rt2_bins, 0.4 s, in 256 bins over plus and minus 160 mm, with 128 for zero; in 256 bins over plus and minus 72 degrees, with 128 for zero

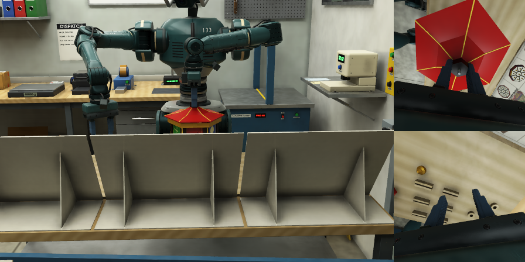R 572 -319 171, 0 0 -100, 55 -84 0, 50. L 430 1 255, 0 0 -100, 100 1 0, 28. Base. Camera 2002 -12 597, -96 1 -28, 2 100 -1

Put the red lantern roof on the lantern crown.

0 128 128 128 128 128 128 138 128 128 123 128 128 132 253 128 128 128
